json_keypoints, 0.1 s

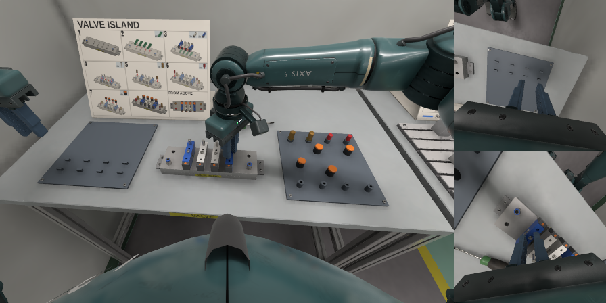R 438 -6 64, -1 0 -100, -78 62 0, 15. L 415 410 155, 0 0 -100, 7 100 0, 24. Base. Head 0 48. Camera 108 0 427, 67 0 -74, 0 -100 0
{"right": {"points": [438.7, -6.4, 183.9, 451.7, -17.4, 63.8, 424.2, 4.5, 63.9]}, "left": {"points": [414.5, 410.7, 275.2, 416.4, 432.3, 155.2, 413.2, 388.3, 155.3]}, "base": [0.0, 0.0, 0.000], "head": [0.000, 0.838]}

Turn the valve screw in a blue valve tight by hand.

{"right": {"points": [438.4, -6.1, 183.9, 451.5, -16.9, 63.8, 423.9, 4.8, 64.0]}, "left": {"points": [414.5, 410.7, 275.3, 416.4, 432.3, 155.2, 413.2, 388.3, 155.3]}, "base": [0.0, 0.2, 0.000]}
